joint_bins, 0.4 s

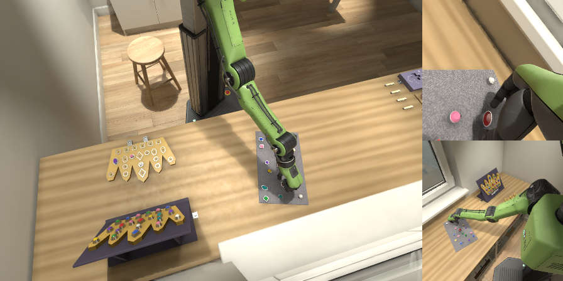R joints 35 11 40 -38 0, 653 -305 28, -1 -15 -99, 99 -12 0, 23, tips 15 20 124, 15 73 126, 6 44 74, -10 40 66. Torso joints 784. Base. Camera 579 -661 882, -29 30 -91, 71 71 0

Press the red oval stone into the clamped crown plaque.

133 128 112 138 127 46 128 131 128 128 126 128 128 128 128 128 128 128 128 128 128 128
